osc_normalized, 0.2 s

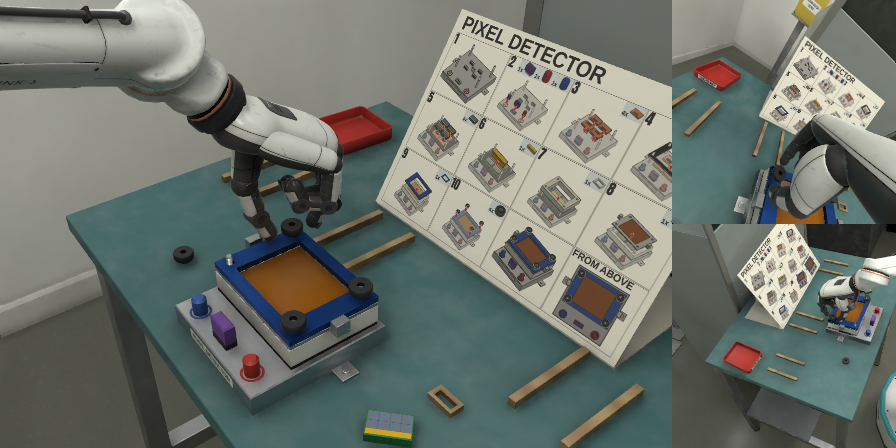R 576 -11 96, 0 1 -100, 90 -43 0, 21, tips 21 36 176, 22 97 178, 9 61 105, -14 57 94, -30 56 84. Base. Camera 68 -517 611, 61 52 -59, 64 -77 -2

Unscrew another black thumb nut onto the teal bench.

[0.000, -0.004, 0.001, 0.001, 0.001, -0.404, 0.69, 0.000, 0.000, 0.000, 0.000, 0.000, 0.000, 0.000, 0.000, 0.000, 0.000, 0.000, 0.000, 0.000, 0.000, 0.000, 0.000, 0.000, 0.000]
